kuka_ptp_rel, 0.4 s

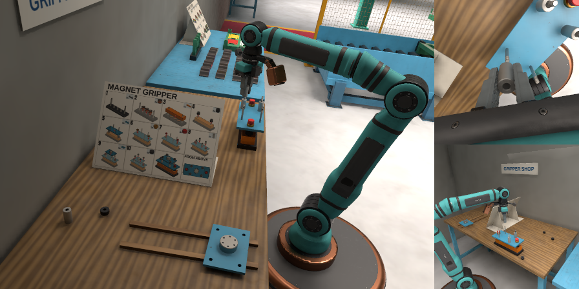R joints 31 -18 105 0 93 -163, 406 -211 221, 0 0 -100, -74 -67 0, 20. Base. Camera 623 1075 745, -9 -85 -52, -99 4 11

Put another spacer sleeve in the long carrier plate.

PTP_REL {A1 -0.12, A2 -0.75, A3 3.73, A4 0.00, A5 -2.97, A6 0.12}
GRIP(0.0)
